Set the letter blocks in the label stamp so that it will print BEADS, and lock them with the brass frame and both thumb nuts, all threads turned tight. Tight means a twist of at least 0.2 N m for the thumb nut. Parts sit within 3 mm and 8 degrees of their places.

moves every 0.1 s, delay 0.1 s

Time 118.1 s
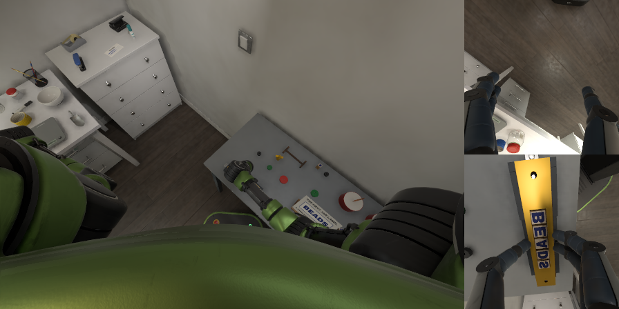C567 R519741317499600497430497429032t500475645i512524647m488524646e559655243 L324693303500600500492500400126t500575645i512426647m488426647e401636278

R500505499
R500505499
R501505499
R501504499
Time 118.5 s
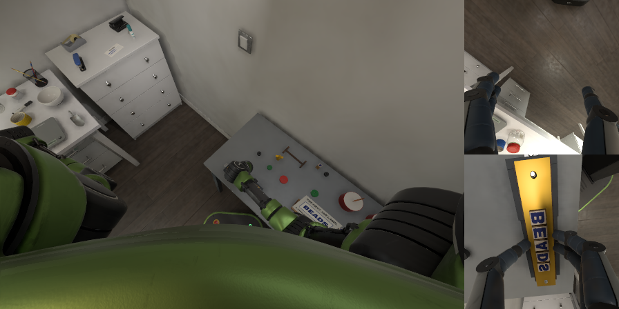C567 R519743317499600497430497429032t500475645i512524647m488524646e558655243 L324693303500600500492500400126t500575645i512426647m488426647e401636278

hold
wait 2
R501501499t500517495i500484495m500484495
Rt500506499i500494499m500494499
Rt500499500i500501500m500501500
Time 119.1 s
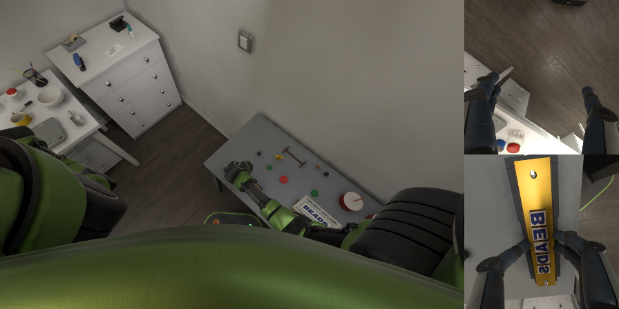C567 R519743317499600497430497429032t500475645i512524647m488524647e558655244 L324693303500600500492500400126t500575645i512426647m488426647e401636278

Rt500498500i500502500m500502500
Rt500497500i500503500m500503500
Rt500496500i500504500m500504500
Rt500493501i500506500m500506500
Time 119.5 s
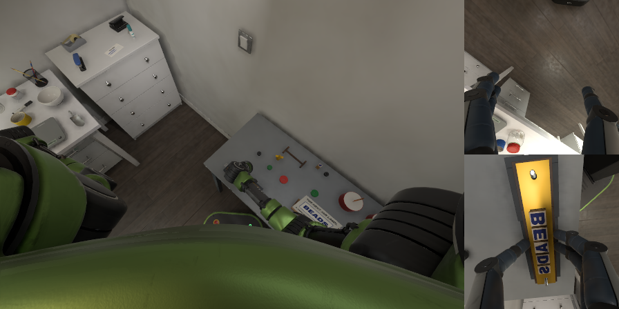C567 R519743317499600497430497429037t500473645i512527647m488527647e558655244 L324693303500600500492500400126t500575645i512426647m488426647e401636278

Rt500492501m500504500
hold
Rt500499500
R501498499t500505500i500495500m500495500
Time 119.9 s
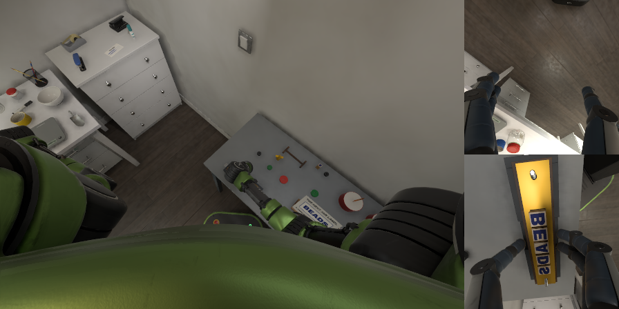C567 R519744317499600497430497429050t500465646i512532647m488532647e558655244 L324693303500600500492500400126t500575645i512426647m488426647e401636278

R501490499
R502481501t500505500
R510471512t500504499i500497499m500497499
R519466526500499500500t500502500i500499500m500499500
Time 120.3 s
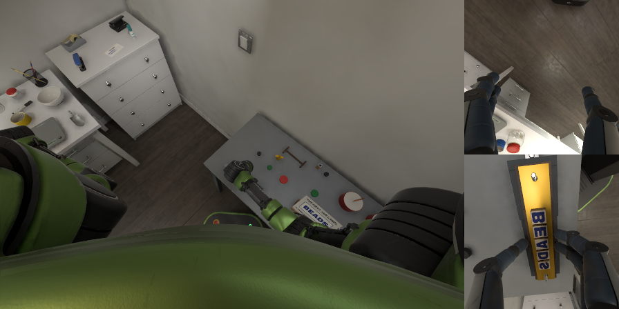C567 R519740317499600497430497429040t500470646i512528647m488527647e558655243 L324693303500600500492500400126t500575645i512426647m488426647e401636278

R530477544501498500500t500501500
R539493558502497500500m500501500
R545508566502496499500
R548516569502495499500
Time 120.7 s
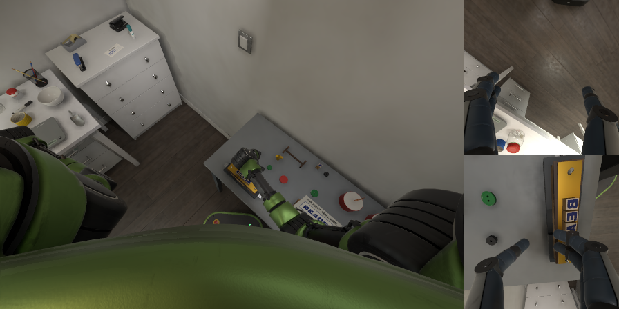C567 R528734331498600497431497427038t500472646i512527647m488527647e557655246 L324693303500600500492500400126t500575645i512426647m488426647e401636278

R547522567503495499500
R543527561503496499500
R531528543502497499500
R519526525
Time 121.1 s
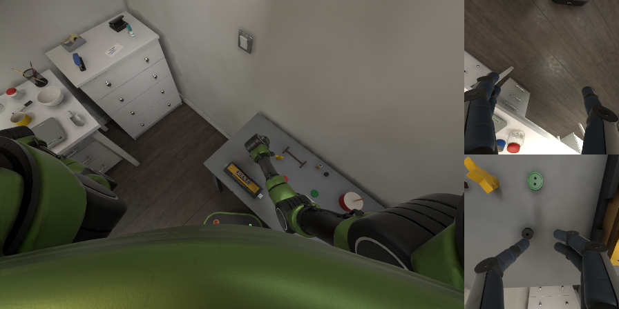C567 R543741352499600499435499424038t500472646i512527647m488527647e554652260 L324693303500600500492500400126t500575645i512426647m488426647e401636278

R509519510
R504511503
R502505500
R501502499501500500500
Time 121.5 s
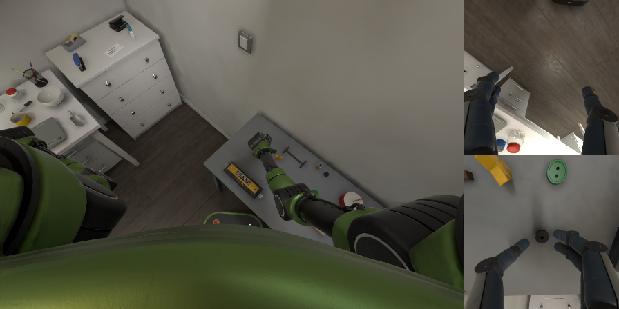C567 R546747357500600499436499423038t500472646i512527647m488527647e553650269 L324693303500600500492500400126t500575645i512426647m488426647e401636278

hold
hold
hold
R500503500
R499507501
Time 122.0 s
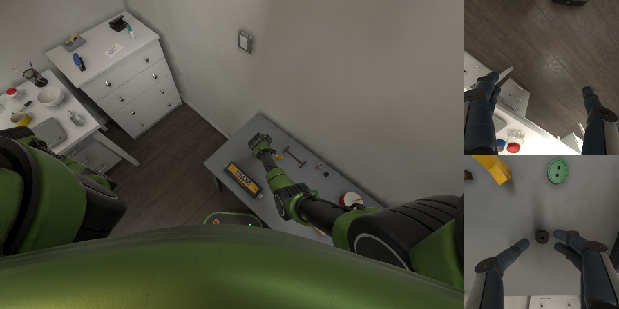C567 R546748357500600500436500423038t500472646i512527647m488527647e553650270 L324693303500600500492500400126t500575645i512426647m488426647e401636278

R499512502
R499515502
R500514501
R500510500
